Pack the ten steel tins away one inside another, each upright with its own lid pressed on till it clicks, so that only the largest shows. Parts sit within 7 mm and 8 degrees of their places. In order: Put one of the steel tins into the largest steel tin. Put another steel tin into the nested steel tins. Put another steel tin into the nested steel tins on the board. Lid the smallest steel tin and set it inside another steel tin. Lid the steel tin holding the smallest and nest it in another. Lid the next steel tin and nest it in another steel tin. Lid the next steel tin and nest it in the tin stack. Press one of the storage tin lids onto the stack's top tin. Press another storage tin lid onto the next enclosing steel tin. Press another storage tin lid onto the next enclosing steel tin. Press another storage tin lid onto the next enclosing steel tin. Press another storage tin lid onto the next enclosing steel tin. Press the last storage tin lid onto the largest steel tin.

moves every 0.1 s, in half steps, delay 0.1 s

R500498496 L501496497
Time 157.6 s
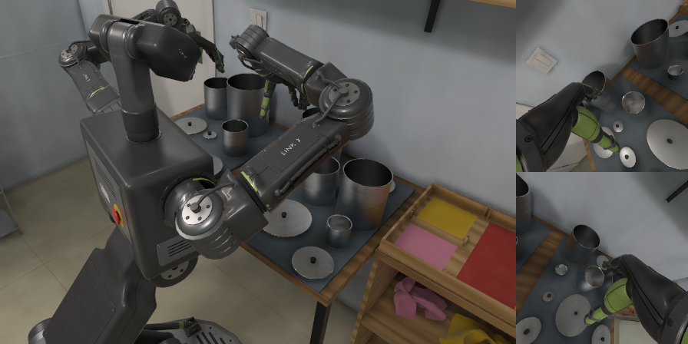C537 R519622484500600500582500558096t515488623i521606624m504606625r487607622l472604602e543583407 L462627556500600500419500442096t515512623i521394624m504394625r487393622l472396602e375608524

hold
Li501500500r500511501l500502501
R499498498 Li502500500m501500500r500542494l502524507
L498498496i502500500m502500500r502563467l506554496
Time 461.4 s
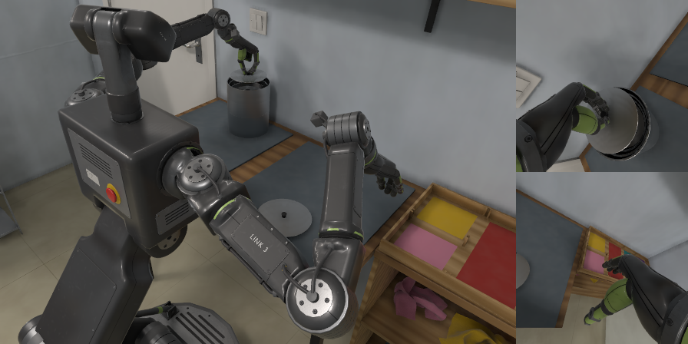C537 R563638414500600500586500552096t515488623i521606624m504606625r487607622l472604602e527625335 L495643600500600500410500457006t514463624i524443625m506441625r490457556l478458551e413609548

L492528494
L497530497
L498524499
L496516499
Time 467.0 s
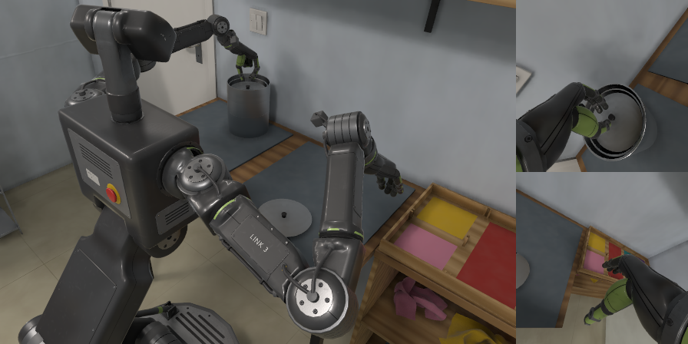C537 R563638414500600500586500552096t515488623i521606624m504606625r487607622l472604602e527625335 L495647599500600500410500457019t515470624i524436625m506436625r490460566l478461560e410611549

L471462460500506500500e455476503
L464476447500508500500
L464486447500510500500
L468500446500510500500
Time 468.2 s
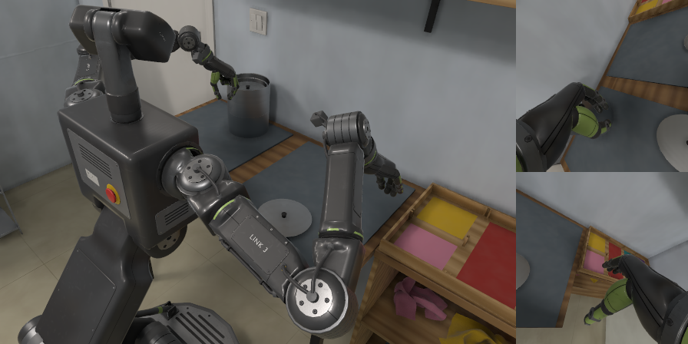C537 R562638414500600500586500552096t515488623i521606624m504606625r487607622l472604602e527625335 L475651559500600501401500485019t515470624i524436625m506436625r490460566l478461560e376613548

L448572427498522501500
L449576433498520501500
L450576434498518501500
L453572438498514501500
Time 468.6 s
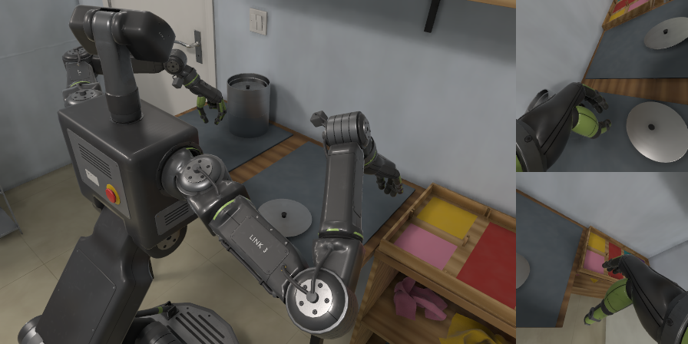C537 R562638414500600500586500552096t515488623i521606624m504606625r487607622l472604602e527625335 L464666542500600501400500500019t515470624i524436625m506436625r490460566l478461560e365619544

L457568447500510500500
L469562460e476508488
L479558476498502501500
L491552490
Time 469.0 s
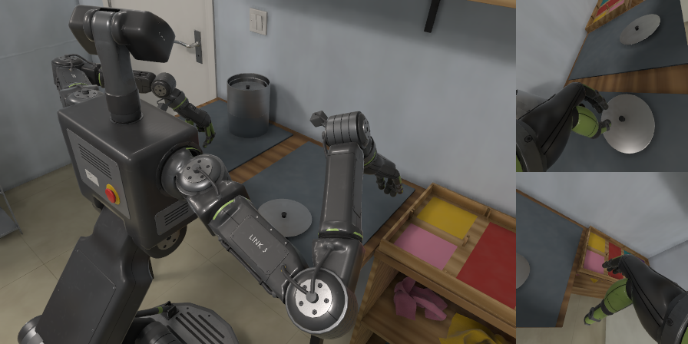C537 R562638414500600500586500552096t515488623i521606624m504606625r487607622l472604602e527625335 L455681531500600501400500508019t515470624i524436625m506436625r490460566l478461560e357623540

L498544499
L502530501
hold
hold
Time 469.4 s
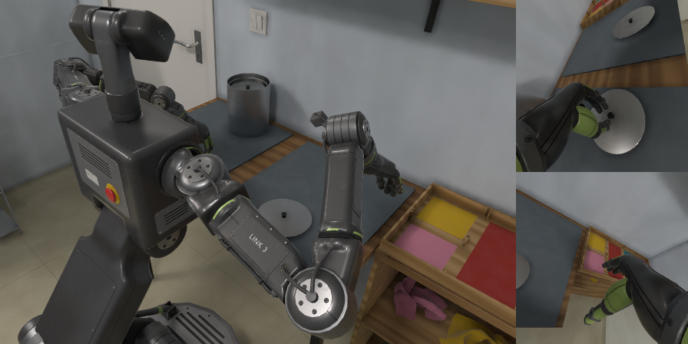C537 R562638414500600500586500552096t515488623i521606624m504606625r487607622l472604602e527625335 L455690529500600500400500508019t515470624i524436625m506436625r490460566l478461560e358625540

hold
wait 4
L501500502
hold
hold
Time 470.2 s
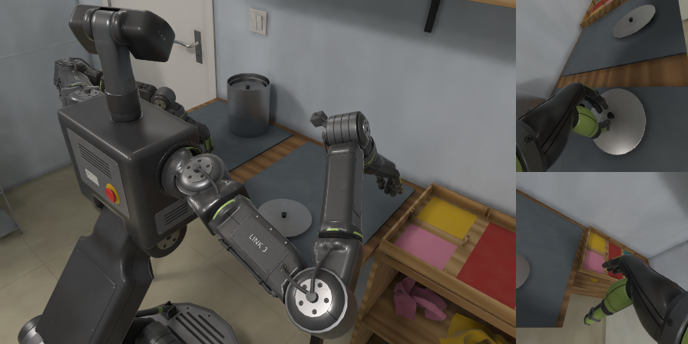C537 R562638414500600500586500552096t515488623i521606624m504606625r487607622l472604602e527625335 L455691529500600500400500508019t515470624i524436625m506436625r490460566l478461560e358625540

hold
L504512499
L506524498502500499500
L504528499
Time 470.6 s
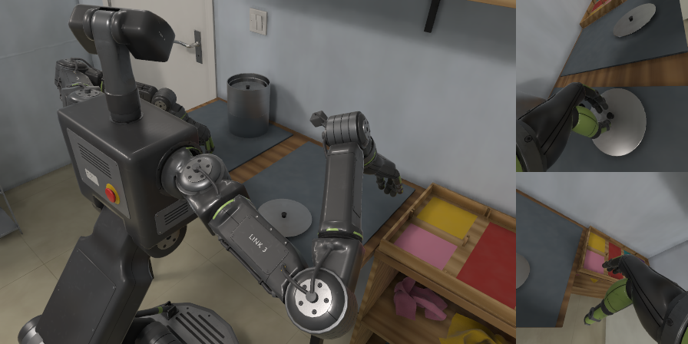C537 R562638414500600500586500552096t515488623i521606624m504606625r487607622l472604602e527625335 L455693529500600500400500508019t515470624i524436625m506436625r490460566l478461560e358625541

L502524499
L499518498
L499514498
L500510500
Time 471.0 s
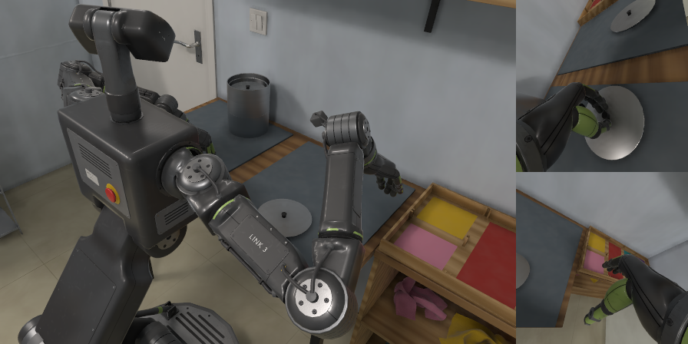C537 R562638414500600500586500552096t515488623i521606624m504606625r487607622l472604602e527625335 L456697529500600500400500508019t515470624i524436625m506436625r490460566l478461560e360627541

L500510500
Lt500499500
L498510501
hold
Lt501494498i499502499m500502499r500500499l500500499
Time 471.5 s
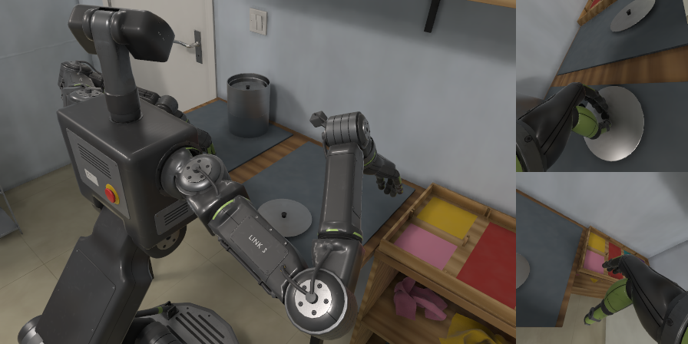C537 R562638413500600500586500552096t515488623i521606624m504606625r487607622l472604602e527625335 L456698529500600501400500508020t515471624i524436625m506436625r490460566l478461560e361628542

Lt501488497i499505499m500505498r500500497l501500497
Lt502483495i499507498m499507497
Lr500500497l501499497
Lt502486496i500504499m500504499r500500497l501500498
L502506499r500500497l500500498
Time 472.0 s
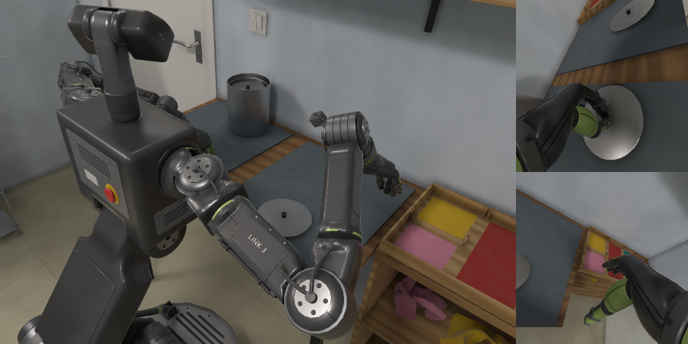C537 R562638413500600500586500552096t515488623i521606624m504606625r487607622l472604602e527625335 L456698529500600501400500508009t515465623i523441624m506441623r490460563l479460557e360628541

L502504499r500500497l500500498
L502502499t501487496i499504499m500503499r500500497l500500498
L502500499m500504499l500499498
L501498498r500499498l500499498
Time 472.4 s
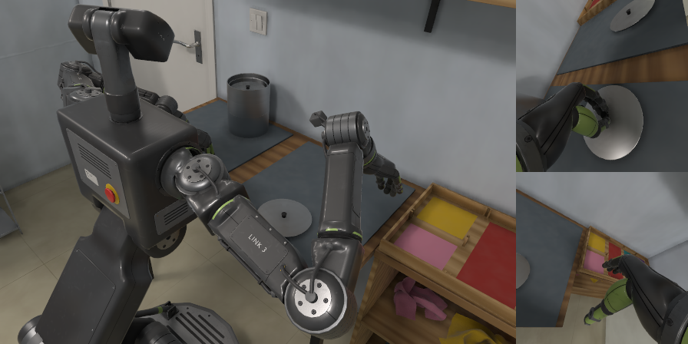C537 R562638414500600500586500552096t515488623i521606624m504606625r487607622l472604602e527625335 L456698529500600501400500508008t515465623i523441624m506441623r490460560l479460554e360628541

L499496498i499505498m500505498r500499498l500499498
L500494500i499506498
L500490500m499506497r500499499l500499499
L500488500
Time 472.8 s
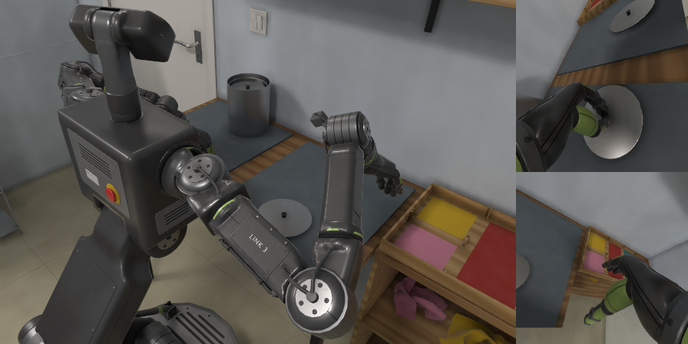C537 R562638414500600500586500551096t515488623i521606624m504606625r487607622l472604602e527625335 L456697529500600500400500508008t515464623i523441624m507441624r490460557l478459552e360628541

L498484501
L498478501m500506498r499499499
L498464501
L499450502
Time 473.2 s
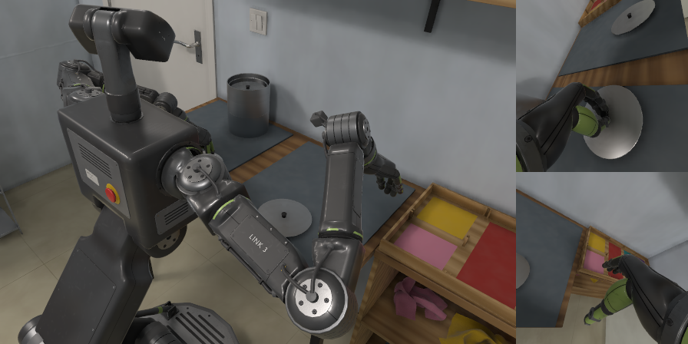C537 R562638414500600500586500552096t515488623i521606624m504606625r487607622l472604602e527625335 L456694528500600500400500508008t515464623i523441624m506441624r490459557l478458551e359627541

L504444507500498500500
L510440514500494500500
L514432529500492500500
L520424546498490501500
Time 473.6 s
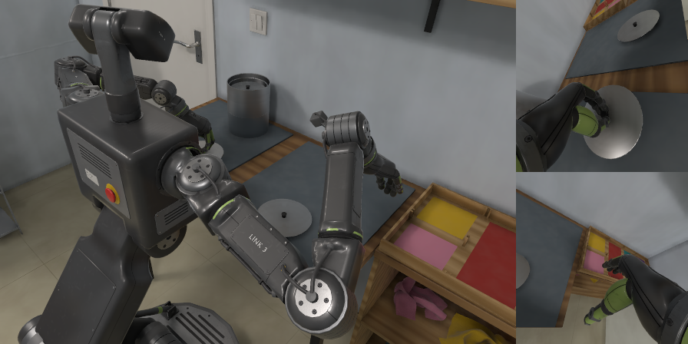C537 R562638414500600500586500552096t515488623i521606624m504606625r487607622l472604602e527625335 L457683530500600501400500506008t515464623i523441624m506441624r490458556l478458551e358624541

Re500498500 L528418559498488501500e521472511
L535416563500486500500
L538412567500484500500
L540410568500482500500
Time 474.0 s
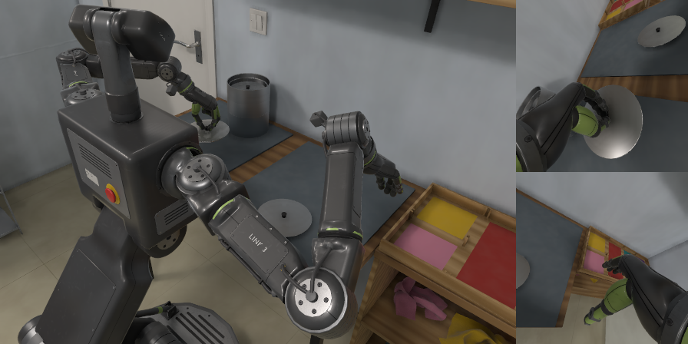C537 R562638414500600500586500552096t515488623i521606624m504606625r487607622l472604602e527625335 L463664543500600500400500496008t515464623i523441624m506441624r490458556l478458551e365617544

L538410569502482499500
L534412566502482499500
L535418570500482500500t500489496r500499500e546466511
L538428575500482500500e556464510
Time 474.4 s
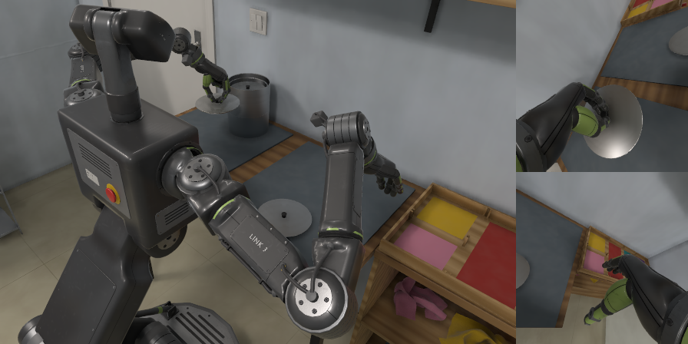C537 R562638414500600500586500552096t515488623i521606624m504606625r487607622l472604602e527625335 L470647556500600500401500484008t515464623i523441624m506441624r490458556l478458551e372613546

L543438580502482499500e567466510
L550448582502482499500
L554462581502482499500
L554474579502484499500
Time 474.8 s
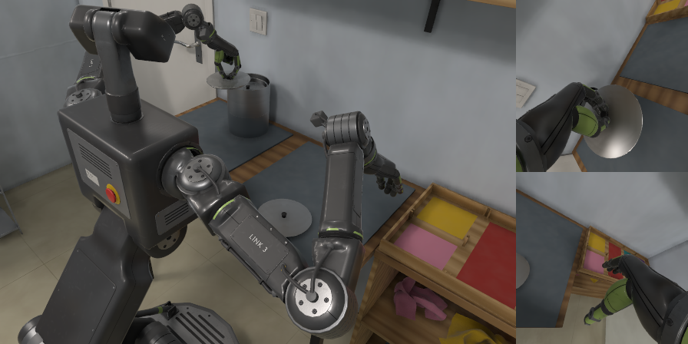C537 R562638414500600500586500551096t515488623i521606624m504606625r487607622l472604602e527625335 L480634573500600500404500471008t515464623i523441624m506441624r490457556l478458551e386606549

L545486571502488499500
L538496560502490499500
L533510555502492499500
L529524555502492499500t500489497m500507497
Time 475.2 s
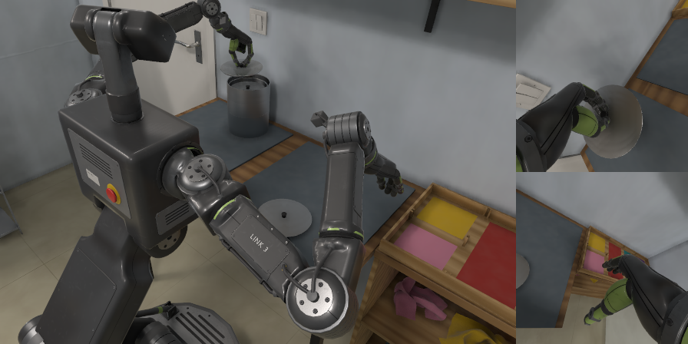C537 R563638414500600500586500552096t515488623i521606624m504606625r487607622l472604602e527625335 L491631590500600499408500461008t515464623i523441624m506441624r490457556l478458551e406604548

L523538548502492499500e546510494
L517542535
L509542518502498499500
L502538506
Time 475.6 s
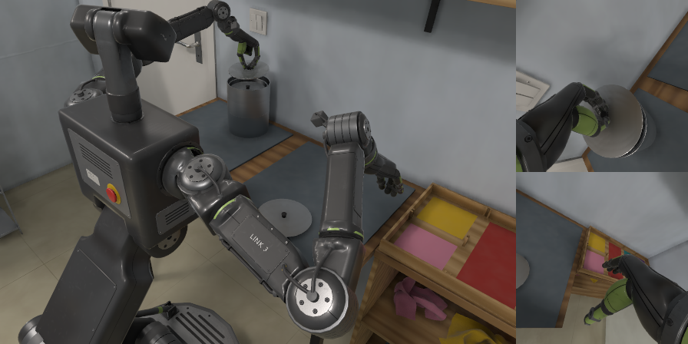C537 R563638414500600500586500552096t515488623i521606624m504606625r487607622l472604602e527625335 L496637598500600500409499458008t515464623i523442624m506442624r490457556l478458551e413606547

L498522501501498498500
hold
hold
hold
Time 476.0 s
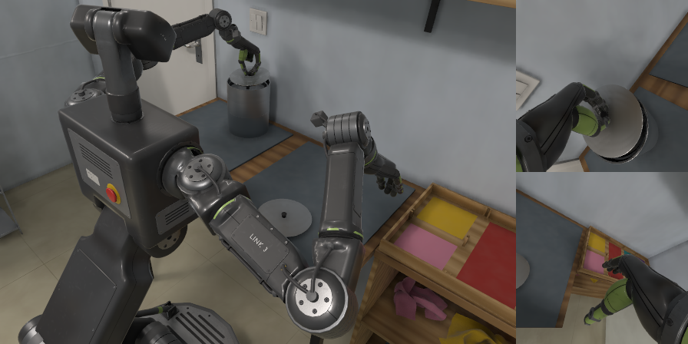C537 R563638414500600500586500552096t515488623i521606624m504606625r487607622l472604602e527625335 L497643599500600500410500457008t515464623i523442624m506442624r490457556l478458551e413609548

L498498501
hold
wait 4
L495496497
hold
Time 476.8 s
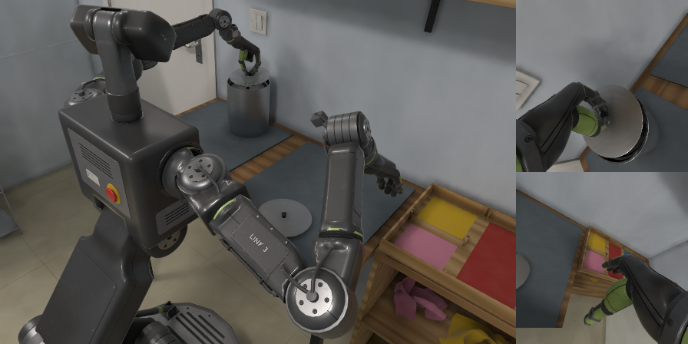C537 R563638414500600500586500552096t515488623i521606624m504606625r487607622l472604602e527625335 L497643599500600500410500457008t515464623i523442624m506442624r490457556l478458551e413609548

hold
hold
L496500501497500503500
L494504502493500506500
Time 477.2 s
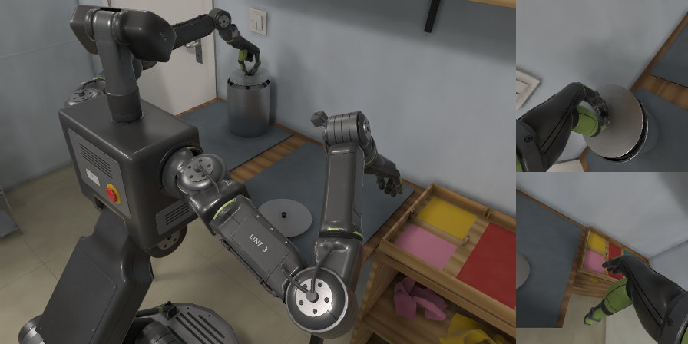C537 R563638414500600500586500552096t515488623i521606624m504606625r487607622l472604602e527625335 L496643599500600500410500457008t515464623i523442624m506442624r490457556l478458551e413609548

L494508502492500508500
L492512502494500508500
L494514502495500505500
L496514501
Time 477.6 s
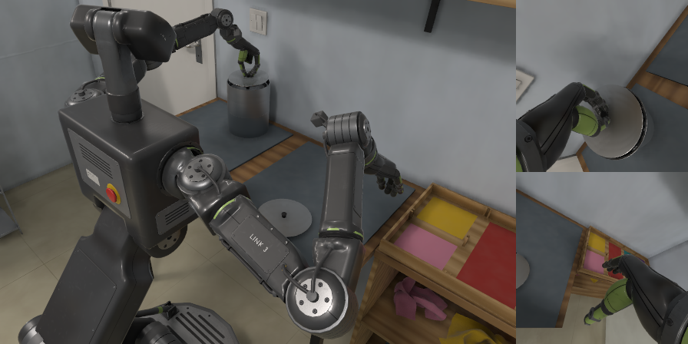C537 R563638414500600500586500552096t515488623i521606624m504606625r487607622l472604602e527625335 L495645599495600495410494457008t515464623i523442624m506442624r490457556l478458551e417609547

L496514499
L494512500
L494508500
L496506499
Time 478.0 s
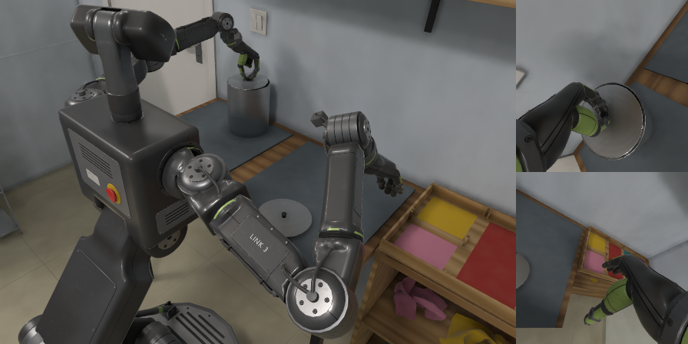C537 R563638414500600500586500552096t515488623i521606624m504606625r487607622l472604602e527625335 L495648599494600494410492457008t515464623i523442624m506441624r490457556l478458551e417610547

L496506499
L496506499
L498508501
L498510501i499505499m500508496
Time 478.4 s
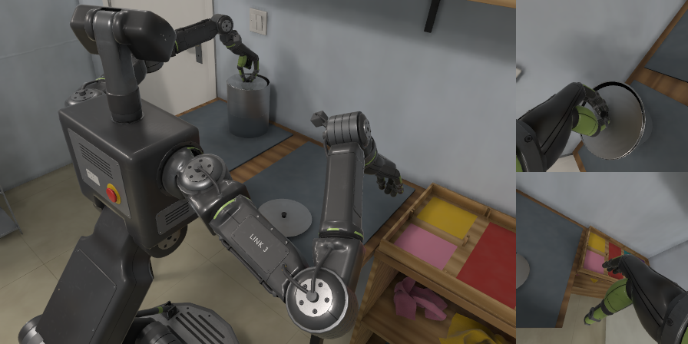C537 R563638414500600500586500552096t515488623i521606624m504606625r487607622l472604602e527625335 L495650599494600494410492457008t515464623i523441624m506441624r490457556l478458551e416611548

L496512499
L496518499
hold
hold
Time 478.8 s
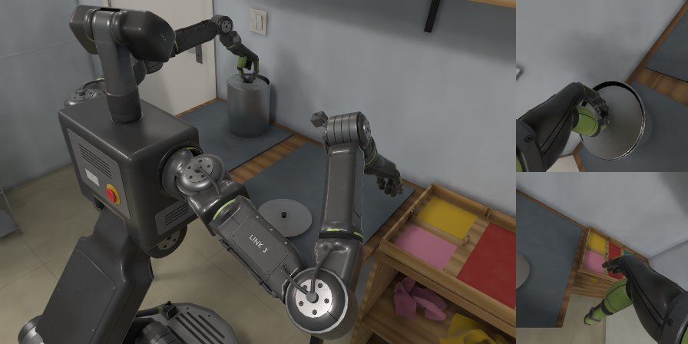C537 R563638414500600500586500552096t515488623i521606624m504606625r487607622l472604602e527625335 L495650599495600494410493457008t515463623i523441625m506440624r490457556l478458551e416612548

hold
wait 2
L498508501
L500500500
L499492498
